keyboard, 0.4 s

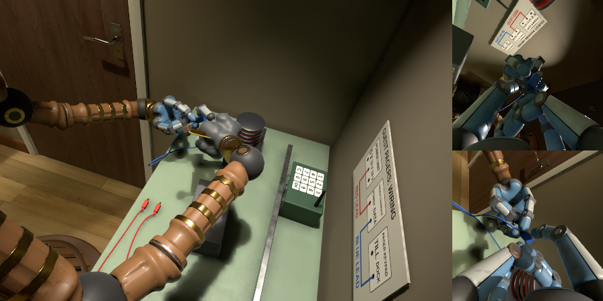R 10 618 715, -37 33 87, 83 -29 47, 0, tips 0 35 115, 22 0 179, 0 -6 140, -22 0 179. L -22 633 723, 67 -41 -62, 63 -14 77, 0, tips 0 -35 114, 11 0 178, 0 8 139, -10 1 178. Base. Camera 832, 9 72 69, 99 -13 0

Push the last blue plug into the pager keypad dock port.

R> d12 r8 s13 thumb 0 -1 -1 L> a7 f4 w4
